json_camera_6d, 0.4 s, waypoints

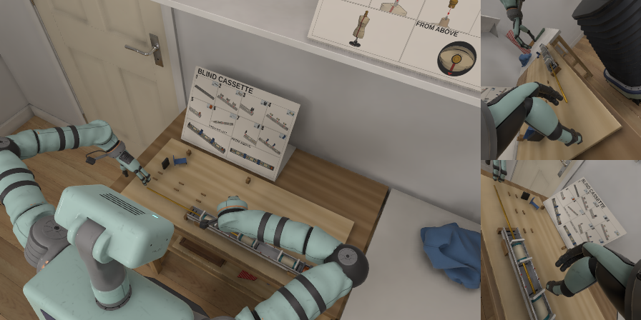R -22 171 1124, 0 62 78, 8 -78 62, 30, tips 13 18 104, 18 60 105, 4 61 105. L -362 64 1304, 1 62 79, -91 -31 26, 66, tips 13 0 105, 18 -79 105, 3 -78 106. Base. Camera 1128, 0 -62 -78
{"right": {"position": [-0.022, 0.171, 1.124], "rotation": [-0.997, -0.062, 0.050, 0.080, -0.781, 0.619], "gripper": 0.030, "thumb": [0.013, 0.018, 0.104], "index": [0.018, 0.060, 0.105], "middle": [0.004, 0.061, 0.105]}, "left": {"position": [-0.362, 0.064, 1.304], "rotation": [-0.405, 0.721, -0.562, -0.914, -0.313, 0.256], "gripper": 0.066, "thumb": [0.013, 0.000, 0.105], "index": [0.018, -0.079, 0.105], "middle": [0.003, -0.078, 0.106]}, "base": [0.000, 0.000, 0.000]}

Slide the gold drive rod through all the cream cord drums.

{"right": {"position": [-0.022, 0.171, 1.124], "rotation": [-0.997, -0.062, 0.050, 0.080, -0.781, 0.619], "gripper": 0.030, "thumb": [0.013, 0.019, 0.105], "index": [0.018, 0.060, 0.105], "middle": [0.004, 0.061, 0.105]}, "left": {"position": [-0.374, 0.073, 1.325], "rotation": [-0.496, 0.679, -0.542, -0.868, -0.388, 0.309], "gripper": 0.065, "thumb": [0.012, 0.000, 0.105], "index": [0.018, -0.079, 0.106], "middle": [0.003, -0.078, 0.106]}, "base": [0.000, 0.000, 0.000]}
